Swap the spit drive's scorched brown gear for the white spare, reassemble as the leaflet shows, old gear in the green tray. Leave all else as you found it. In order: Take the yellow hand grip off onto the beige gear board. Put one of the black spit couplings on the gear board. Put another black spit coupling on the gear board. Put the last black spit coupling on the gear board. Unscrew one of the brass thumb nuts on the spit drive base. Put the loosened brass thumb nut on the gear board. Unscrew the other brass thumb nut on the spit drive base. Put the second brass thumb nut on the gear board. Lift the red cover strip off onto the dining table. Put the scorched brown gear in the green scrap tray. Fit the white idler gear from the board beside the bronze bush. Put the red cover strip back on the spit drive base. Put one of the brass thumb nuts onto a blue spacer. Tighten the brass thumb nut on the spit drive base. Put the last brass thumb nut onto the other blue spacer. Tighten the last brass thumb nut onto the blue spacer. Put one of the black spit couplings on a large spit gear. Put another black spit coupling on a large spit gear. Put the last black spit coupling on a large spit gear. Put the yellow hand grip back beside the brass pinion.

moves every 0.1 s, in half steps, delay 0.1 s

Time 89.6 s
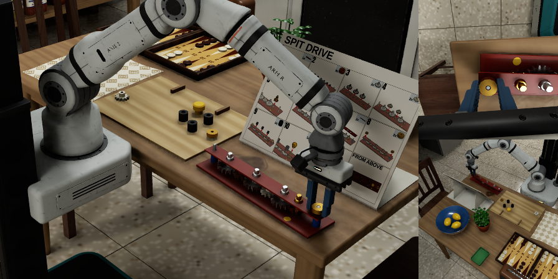C530 R566719552501600500413501550028e492618588

R500500500501374503500
R500500500501376503500
R500500500501376503500
R500500500501374503500
R500500500501374503500
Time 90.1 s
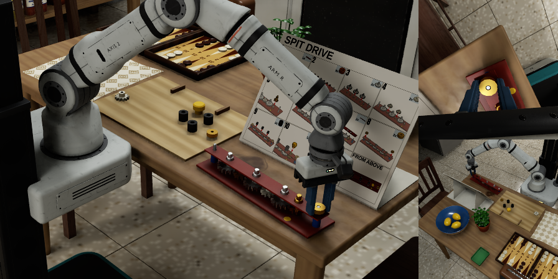C530 R566719552500600500417500444028e492618588

R502500501502374501500
R502500501500376500500
R502500501500376500500
R502500501502374501500
R502500501502374501500
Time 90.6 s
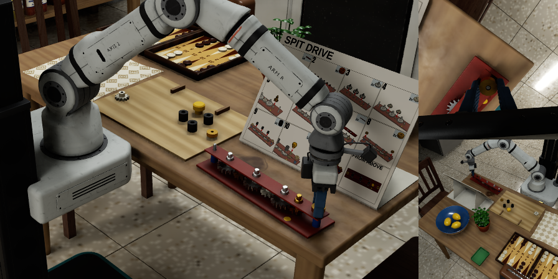C530 R566719552500600500512500401028e492618588

R501500503502374501500
R501500503502376501500
R501500503502376501500
R501500503502374501500
R501500503501374503500
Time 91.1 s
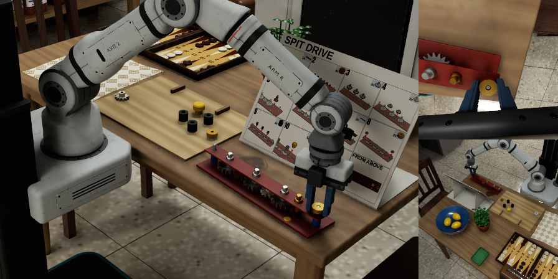C530 R566719552501600499590499456028e492618588

R501500503501374503500
R501500503501374503500
R501500503501376503500
R501500503501384503500
R499500502501424503500
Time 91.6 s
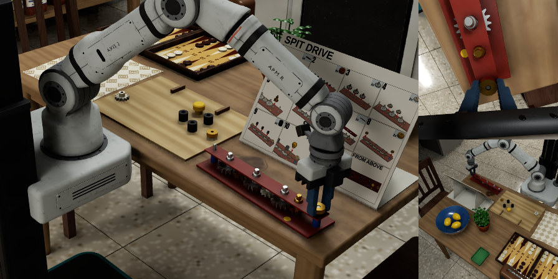C530 R566719552501600500573500568028e492618588

R499500502501468503500
hold
hold
R499500502500500500514
R499500502500500500507
hold
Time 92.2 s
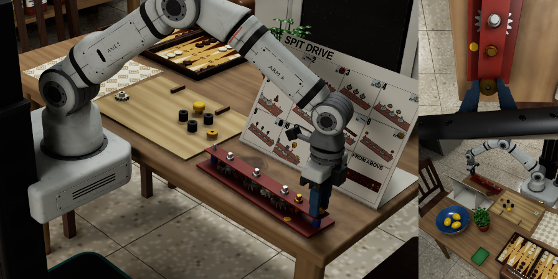C530 R566718552500600500563500578028e492618588

hold
R500500500500510500500
R500500500500550500500
R500500500500594500500
R500500500498618499500
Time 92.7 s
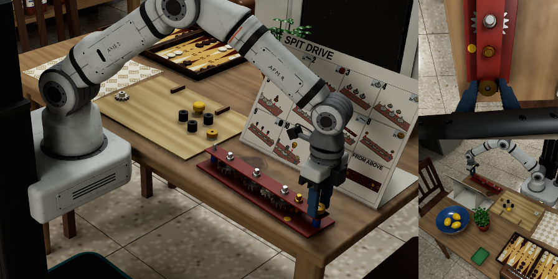C530 R566719552500600500573500569035e493618588

R500500500498624499500
R500500500498626499500
R500500500500626500500
R500500500500626500500
R500500500500624500500
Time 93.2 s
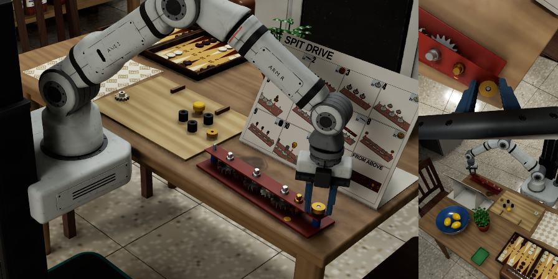C530 R566719552500600500591500458035e493618588

R500500500498624499500
R500498500498624499500
R500498500500626500500
R500500500500626500500
R500500500500626500500
